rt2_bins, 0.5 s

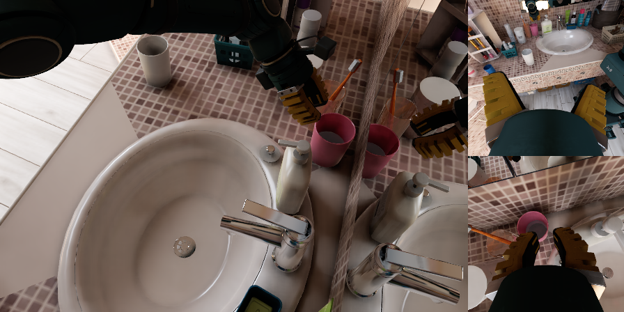R 511 -736 158, -11 -67 -74, -99 11 5, 25. L 550 47 313, -14 -91 -38, -94 24 -23, 87. Camera 49 -728 640, 54 16 -83, 32 -95 3

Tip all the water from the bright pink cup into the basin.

0 130 111 112 124 119 83 186 128 128 128 128 128 128 1
